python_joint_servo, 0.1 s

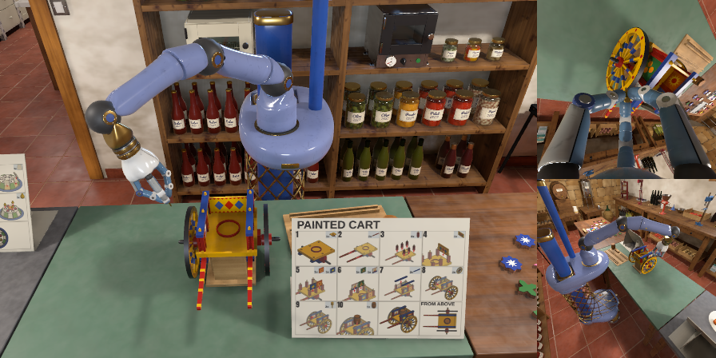R joints 41 54 2 49 15 92 -131, 530 -306 270, 0 38 -92, 0 92 38, 7, tips 0 -11 144, 11 4 145, -11 5 145. Torso joints 595. Base. Camera 1361 -47 937, -80 1 -60, 3 100 -2
arm.servo_j([0.723, 0.951, 0.040, 0.851, 0.265, 1.597, -2.293])
arm.gripper.move(0.007)
arm.move_thumb(0.000, -0.011, 0.144)
arm.move_index(0.011, 0.004, 0.145)
arm.move_middle(-0.011, 0.005, 0.145)
torso.move(0.595)
base.move(0.000, 0.000, 0.000)

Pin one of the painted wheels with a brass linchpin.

arm.servo_j([0.726, 0.988, 0.045, 0.951, 0.259, 1.458, -2.329])
arm.gripper.move(0.000)
arm.move_thumb(0.000, -0.007, 0.142)
arm.move_index(0.005, 0.001, 0.142)
arm.move_middle(-0.004, 0.002, 0.142)
